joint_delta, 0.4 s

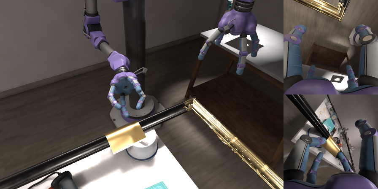R joints -9 7 101 -42 -24 134, 663 -367 877, 95 -27 -18, -21 -93 30, 65, tips 0 -35 179, 110 0 179, 0 50 179, -56 0 182. L joints 71 -18 35 46 -138 134, 761 36 1058, 0 0 -100, -41 -91 0, 195, tips 0 110 179, 110 0 179, 0 -110 179, -110 0 179. Camera 1223 -617 1493, -65 36 -67, 48 87 -1

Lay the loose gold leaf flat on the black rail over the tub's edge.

R424636640818442399518t500500501i500500500m500519500r481500499 L499500502500499501500
